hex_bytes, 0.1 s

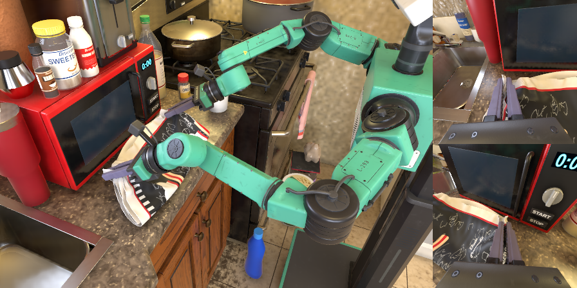R -143 523 809, -88 47 -4, -4 1 100, 5. L -254 525 545, -84 50 22, 26 1 97, 6. Camera 622, 0 62 78, 100 0 0

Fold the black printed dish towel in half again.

8407C574C7FF85F7FDFFF8387E973E80185E7FBF31
